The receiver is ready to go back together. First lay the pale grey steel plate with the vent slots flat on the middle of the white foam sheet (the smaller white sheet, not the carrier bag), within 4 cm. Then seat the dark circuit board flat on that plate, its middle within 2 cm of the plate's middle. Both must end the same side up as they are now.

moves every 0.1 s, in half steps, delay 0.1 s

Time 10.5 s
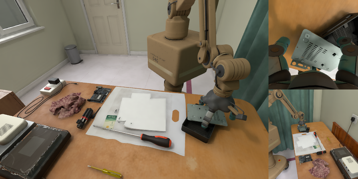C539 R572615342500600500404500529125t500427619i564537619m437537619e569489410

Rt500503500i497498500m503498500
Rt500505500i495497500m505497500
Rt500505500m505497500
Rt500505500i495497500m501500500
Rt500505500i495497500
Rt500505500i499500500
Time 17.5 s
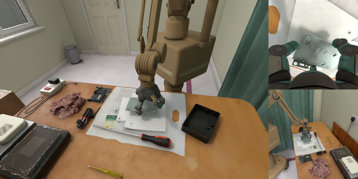C539 R504614361500600499403500523101t500447620i555532620m442534620e532485420

R499512502i482497500m518497501
R500506500i482497500m518496501
Ri482497500m518496501
Ri482497500m518497501
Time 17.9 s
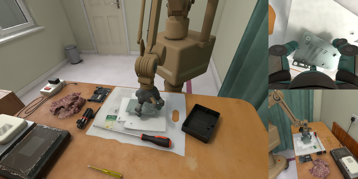C539 R504616361500600500403500523101t500447620i555532620m442534620e531487419

Ri482497500m518497501
Ri482497500m518497501
Ri482497500m518497501
R499502502i482497500m518497501
R499504502i482497500m518497501
R500506500i482497500m518497501
R502508501i482497500m518497501
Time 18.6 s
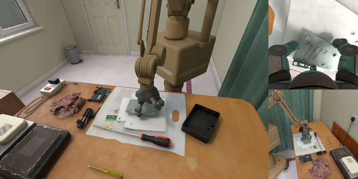C539 R503617361500600500403500523101t500447620i555532620m442534620e531488419

R502508501i482497500m518497501
R500506500i482497500m518497501
R500504500i482497500m518497501
R500502500i482497500m518497501
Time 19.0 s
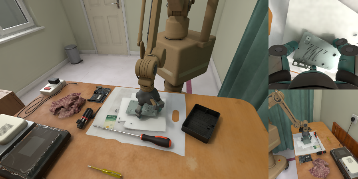C539 R504619361500600500403500523101t500447620i555532620m442534620e531489418

R500502500i482497500m518497501
R500502500t500503500i482497500m518497501
R502502501i482497500m518497501
Ri482497500m520496501
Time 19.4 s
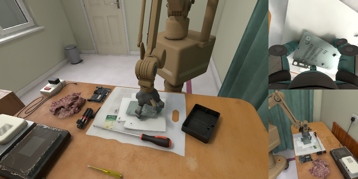C539 R504620361500600500403500523096t500448620i551530620m445532620e531490418

R502502501t500512498i488493498m514492498
Rt500514497i490494497m512493497
R500498500
Rt500513498i489494497m510494497
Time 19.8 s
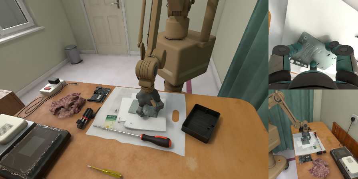C539 R504620361500600500403500523065t500460618i538522619m461522619e531490417

Rt500510498i491495497m508495497
Rt500509499i492495498m507496498
Rt500507499i493496499m506496499
Rt500506499i494497499m505497499
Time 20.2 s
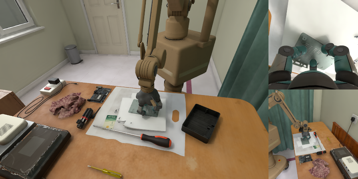C539 R504620361500600500403500523043t500471616i528516616m470517616e531490417

Rt500494504i506503504m494503504
Rt500495504i504502504m496502504
Rt500499503i501501503m499501503
Rm503498501
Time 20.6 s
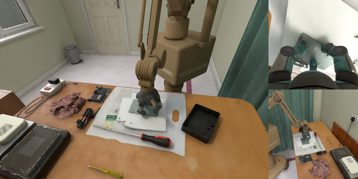C539 R504620361500600500403500523047t500469619i530517619m468518619e531490417

Rt500505500i496498500m504497500
Rt500505500i496498500m505497500
Rt500504500i496498500m505497500
Rt500505500i496498500m505497500
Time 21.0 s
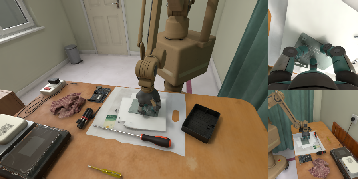C539 R504620361500600500403500523037t500474619i526515619m472516620e531490417

Rt500505500i496498500m505497500
Rt500505500i496498500m505497500
Rt500505500i496498500m505497500
Rt500505500i496497500m505497499
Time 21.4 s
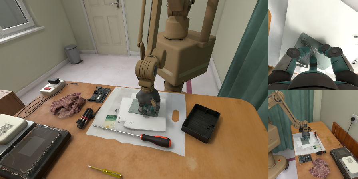C539 R504620361500600500403500523027t500480620i522513620m478513620e531490417

Rt500505500i495497501m507496503
Rt500505500i494497503m506496502
Rt500505500i494496502m507496501
Rt500505500i493496500m505497499
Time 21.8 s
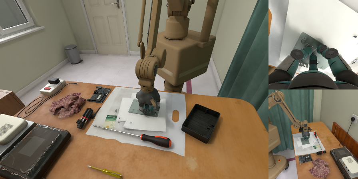C539 R504619361500600500403500523016t500485620i519511623m484509623e531490418

Rt500505499
Rt500505498m503498498
Rt500504498i497498498
hold
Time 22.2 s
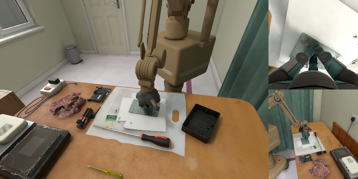C539 R504620361500600500403500523004t500491619i513507622m488507621e531490418

hold
Ri498499499m499501501
Rt500496501i502501501m500500501
R502496501t500492501i505503503m497502502
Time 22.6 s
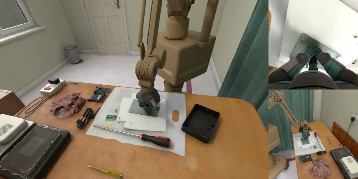C539 R504620361500600500403500523002t500491619i510506620m488507621e531490417

R501492503t500493501i502501501m499500500
R501486503t500491501i504502502m498501501
R500482500t500496500i502501501m499500500
R499476502t500495500i504502501m497502500
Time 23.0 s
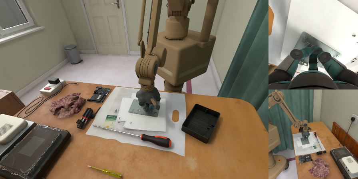C539 R504617361500600500403500523010t500483620i512507622m486508622e531489418

R497470503t500493500i508505498m493504498
R490464505t500490500i511506498m490506498
R484462509t500489500i515509499m486508500
R477460515500502500500t500488500i515509499m487508499
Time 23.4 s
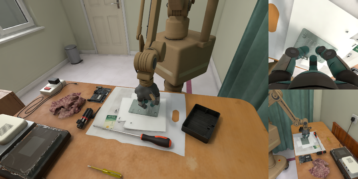C539 R503611362500600500403500523023t500475620i517510620m482511620e532484421

R470462519500506500500t500488500i514508500m487507500
R460466524500510500500t500488500i512507499m488507499
R452472527500514500500t500488500i512507500m488507500
R449478530500520500500t500488500i512507500m488507500
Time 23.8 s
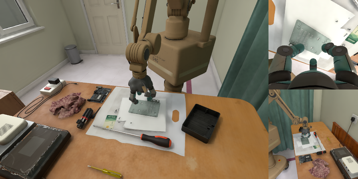C539 R495603366500600500404500529054t500462620i532519620m468518620e530478426

R448484532500524500500t500488500i512507500m488507500
R448490532500528500500t500488500i511507500m488507500
R446492531499532502500t500488500i511506500m489507500
R444494531499534502500t500488500i511506500m489507500
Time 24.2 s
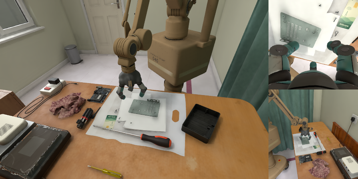C539 R484600373500600499411501546083t500448620i545526620m455526620e526476431

R446494531500536500500t500488500i511507500m489506500
R447496530500536500500t500488500i511507500m489506500
R444496531502536501500t500488499i511507499m489506499
R444498531502536501500t500488499i511506499m489506499
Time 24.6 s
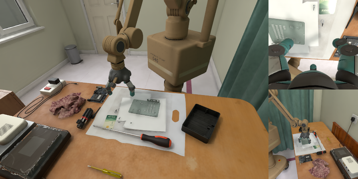C539 R472599379500600499427501568111t500434620i557533620m443533620e520476435

R446498531500536500500t500488499i511506499m489506499
R446500531499536502500t500491500m492505500
R446504531499536502500
R446506531500534500500
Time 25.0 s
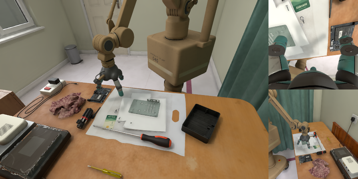C539 R460599386500600499448500585133t500420619i569540619m431540619e515478439

R446508531500534500500
R446512531500536500500
R447514530500536500500
R452514527500536500500
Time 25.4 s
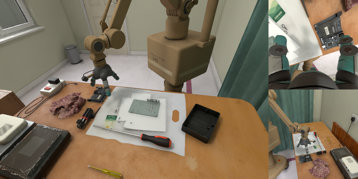C539 R448602393500600499472501596133t500419619i570540619m430540620e509481442

R457516525500536500500
R464518523501534503500
R470518519501532503500
R475518516500528500500
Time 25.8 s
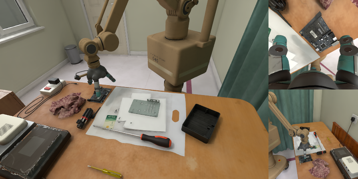C539 R439605398499600500498500600133t500419619i569540619m430540620e503485444

R480518514500524500500
R488516510500520500500
R493512508500514500500
R494508504500508500500
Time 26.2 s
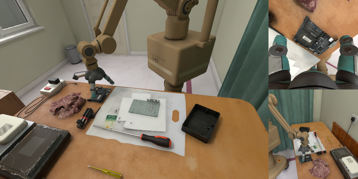C539 R436609400500600500515500599133t500419619i569540619m430540620e500489444

R497506501500506500500
R500502500
hold
hold
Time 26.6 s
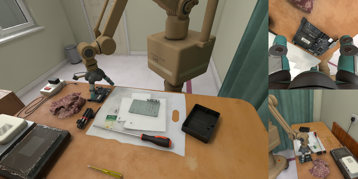C539 R435610401500600500519500598133t500419619i569540619m430540620e499490444

R500500500500498500500t500501500i499499500m501500500
R502502501t500504500i497498500m503498500
R502506501499496502500t500503501i495497502m504498502
R502510501499494502500t500501500i499499500m500500499
R502514501498494499500t500501500i499500500m500500499
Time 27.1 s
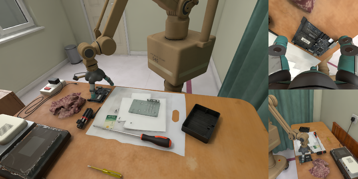C539 R435611401499600500517501598133t500422620i567538620m433539620e499491444

R502516501498492499500t500505502i494497502m505497502
R502516501498490499500t500501499i500500499m500500499
R503516499498490499500t500501501i498499501m502499501
R501516498497492501500t500504501i494497502m506496502
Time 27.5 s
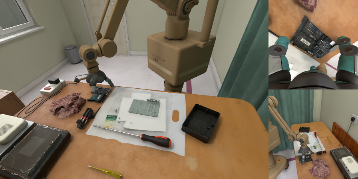C539 R436614401500600498511502599128t500425621i563537621m435537621e498493444

R500516500499492502500t500499499i502501499m499501499
R500514500500492500500
R502512501500494500500
R502508501498496499500
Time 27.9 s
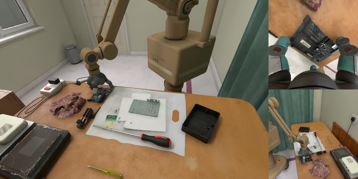C539 R436618400499600498505503600127t500425620i563537621m436537621e497495443

R500504500
R500502500
hold
hold
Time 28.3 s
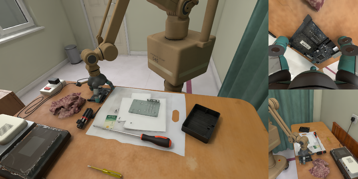C539 R436619400500600497503503600131t500424619i566538620m434538620e497496443

hold
R500500500
R500502500502500501500
R499504502
R499504502
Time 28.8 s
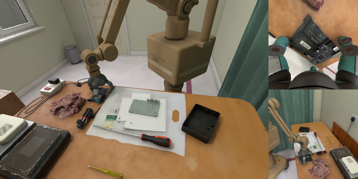C539 R436620400500600497503503600132t500423619i566538620m434538620e497496443

R499504502
R500504500
R500504500
hold
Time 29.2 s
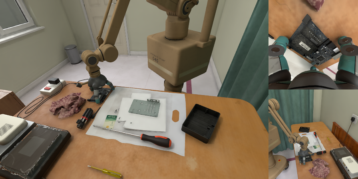C539 R436621400500600498503502600132t500423619i566538620m434538620e496497443

hold
R500500500
R500502500
hold
R502500501
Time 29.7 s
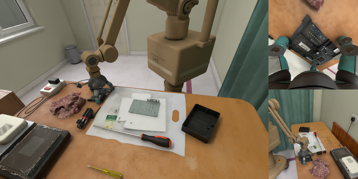C539 R436621400500600498503502600132t500423619i566538620m434538620e496498442

R502500501
R500502500
hold
R500502500
R500500500
hold
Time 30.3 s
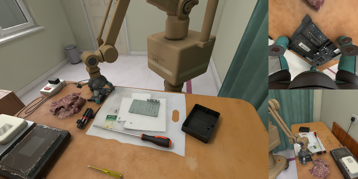C539 R436622400500600498503502600132t500423619i566538620m433538620e496498442

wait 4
Rt500504500i497498500m503498500
Rt500506500i496498500m504497500
Ri496498500
Rt500505500i496498500m505497500
Rt500506500i496498500m505497500
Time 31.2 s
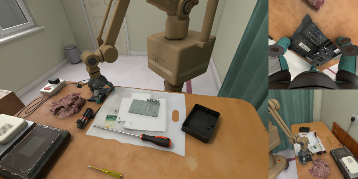C539 R436622400500600498503502600124t500428619i563536620m436537619e496498442

Rt500506500i496498500m505497500
Rt500506500i496498500m505497500
Rt500506500i496497500m505497500
R500500500500500500500t500500501i499500500m506497500
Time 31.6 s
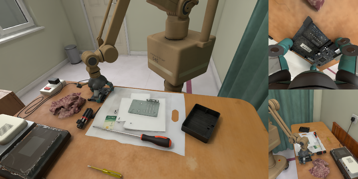C539 R436622400500600498503502600115t500434619i560535619m440535619e496498442

Rt500504500i496497501m505497501
Rt500507501i491495502m509495502
Rt500509500i489494502m510494502
Ri489494501
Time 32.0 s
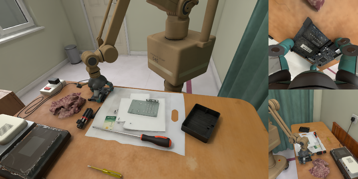C539 R436622400500600498503502600111t500437620i559534619m442533619e496498442

Rt500506500m510494501
Rt500506500i489494501
hold
hold
Rm510494501
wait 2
Rt500504500i490494501m509495501
Rt500497501i496498501m503498501
Rt500489501i503502501m495503501
Rt500486500i506504500m492505500
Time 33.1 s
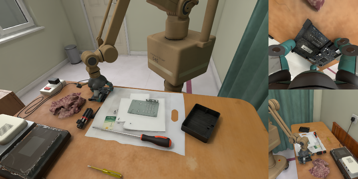C539 R436621400500600498503502600108t500439620i558534619m443533619e496498442

R502500501t500487499i507504500m492505500
Rt500493499m493504499
Ri502501500
hold
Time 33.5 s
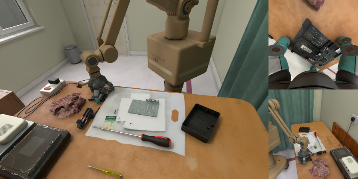C539 R436622400500600498503502600129t500425620i565538620m435538620e496498442

Rm501499500
R499498502
hold
R499498502500498500500
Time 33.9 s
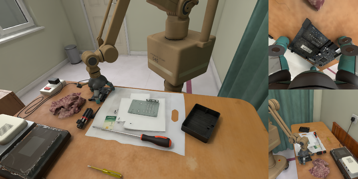C539 R436622400500600498503502600130t500425620i565538620m434538619e496498442

hold
R501498503500496500500
R503500503500492500500
R502500505500492500500
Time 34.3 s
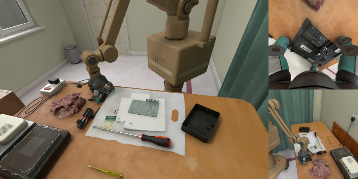C539 R436621401500600498501502600130t500425620i565538620m435538620e496498443

R502498505500492500500
R502498505500492500500
R501500503500494500500
hold
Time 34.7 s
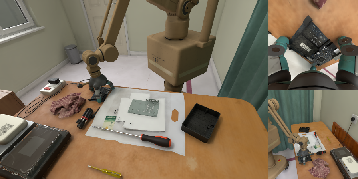C539 R436621402500600498495502600130t500425620i565538620m435538620e496497443

R500500500500498500500
hold
hold
hold
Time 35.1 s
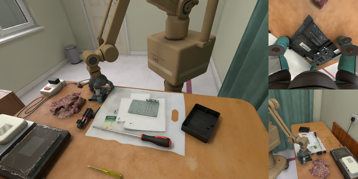C539 R436621402500600498493502600130t500425620i565538620m435538620e496497443

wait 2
Rt500503500i498499500m503498500
Rt500505500i496498500m504497500
hold
Rt500505500i496498500m504498500
Rt500501500i499500500m501499500
Rt500503501i496498501m505497501
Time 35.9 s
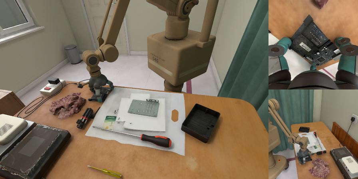C539 R436621402500600498493502600119t500430620i561535620m439535620e496497443

Rt500506501i493496502m508495502
hold
hold
Ri494496501m507496501
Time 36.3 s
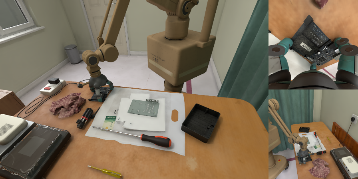C539 R436621402500600498493502600114t500433620i559534621m441534620e496497443

hold
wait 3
R501500503
R502498501
R502496501t500504500
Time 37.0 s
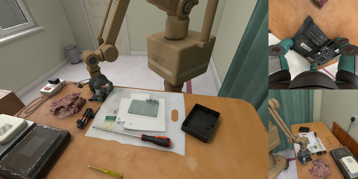C539 R436621402500600498493502600113t500434620i559534621m442533620e496497443

R502494501
R502492501
R500492500
Rt500502500i493496500m506496500
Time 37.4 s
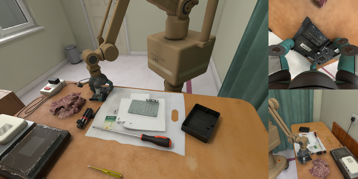C539 R436620402500600498493502600109t500437620i558533621m444532621e496496443

R500498500t500496499i501501498m497502498
Ri503502498
Rm495503498
Rt500498500m496503499
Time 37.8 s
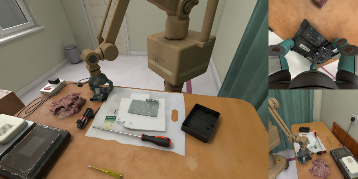C539 R436620402500600498493502600108t500435620i556532620m444532620e497496443

Ri501500500m499501500
hold
hold
hold
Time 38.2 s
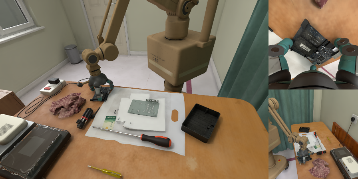C539 R436620402500600498493502600113t500433620i558534619m441534619e497496443

hold
hold
hold
hold
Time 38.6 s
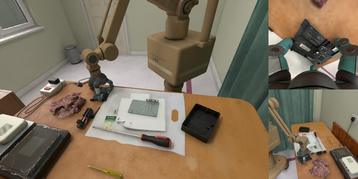C539 R436620402500600498493502600113t500433620i558534619m442534619e497496443

hold
hold
R500498500t500498500i501501500m499501501
R500496500t500495500i504502500m496502501
R501492503500496500500t500494500i505503500m496503500
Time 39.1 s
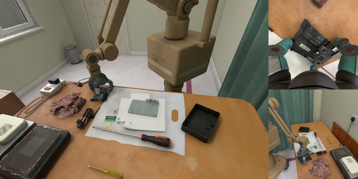C539 R436619402500600498493502600113t500433620i558534620m441534619e497496443

R501490504500492500500
R499488508500488500500
R500488511502482501500
R499490515503472499500
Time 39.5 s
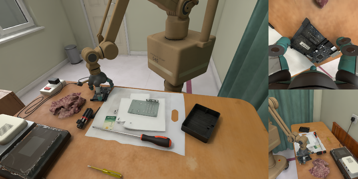C539 R436618403500600498488502599124t500427620i563536620m438536619e497494444

R500492517503466499500
R500494519502464501500
R500494519502464501500
R500496519503464499500
